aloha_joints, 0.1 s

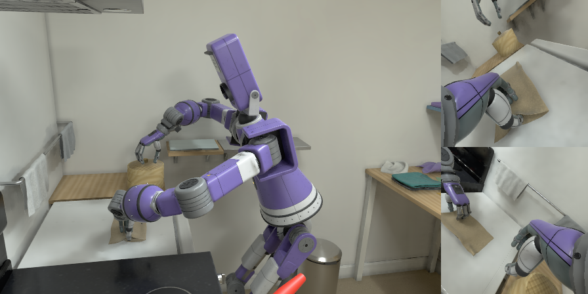R joints 124 76 -96 131 65 -59 47, 462 -221 198, 8 3 -100, 96 27 9, 40, tips 14 19 124, 21 74 126, 4 74 126, -13 75 122. L joints 97 39 -93 79 119 -47 -64, 527 79 17, 1 -10 -99, -8 99 -10, 34, tips 15 -23 124, 21 -71 125, 4 -72 125, -13 -72 122. Torso joints 448. Base. Camera 380 1310 724, -15 -95 -29, -99 15 2
[1.694, 0.681, -1.629, 1.382, 2.070, -0.822, -1.111, 0.35, 0.015, -0.023, 0.124, 0.021, -0.071, 0.125, 0.004, -0.072, 0.125, -0.013, -0.072, 0.122, 2.158, 1.331, -1.680, 2.292, 1.126, -1.033, 0.821, 0.41, 0.014, 0.019, 0.124, 0.021, 0.074, 0.126, 0.004, 0.074, 0.126, -0.013, 0.075, 0.122, 0.448, 0.000, 0.000, 0.000]

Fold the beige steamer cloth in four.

[1.687, 0.678, -1.627, 1.374, 2.072, -0.821, -1.119, 0.36, 0.015, -0.022, 0.125, 0.021, -0.070, 0.125, 0.004, -0.071, 0.125, -0.013, -0.070, 0.122, 2.158, 1.330, -1.681, 2.289, 1.126, -1.032, 0.820, 0.41, 0.015, 0.019, 0.124, 0.021, 0.074, 0.126, 0.004, 0.074, 0.125, -0.012, 0.074, 0.122, 0.448, 0.000, 0.000, 0.000]
